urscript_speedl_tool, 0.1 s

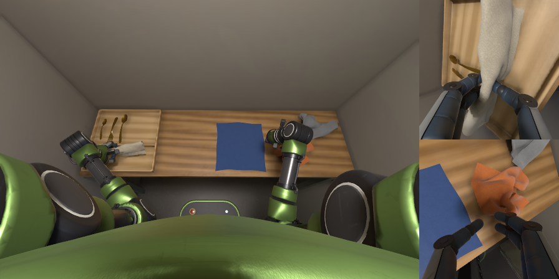R 327 792 328, 38 92 13, 88 -31 -35, 18, tips 0 -19 145, 12 17 147, -12 17 147. L -462 822 311, 0 84 54, 15 53 -83, 0, tips 0 7 143, 12 -8 146, -12 -6 147. Base. Head 0 66. Camera 916, 0 91 41, 100 0 0

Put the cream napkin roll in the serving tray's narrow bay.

speedl(in_tool([0.000, 0.000, 0.000, 0.00, 0.00, 0.00]), a=5) # right
rq_move(218) # right
set_thumb([0.000, 0.000, 0.000]) # right
set_index([0.000, 0.000, 0.000]) # right
set_middle([0.000, 0.000, 0.000]) # right
speedl(in_tool([-0.007, 0.029, 0.041, -0.26, -0.04, 0.00]), a=5) # left
rq_move(255) # left
set_thumb([0.000, 0.000, 0.000]) # left
set_index([0.000, 0.000, 0.000]) # left
set_middle([0.000, 0.000, 0.000]) # left
set_base([0.000, 0.000, 0.00])
set_head([0.00, 0.00])
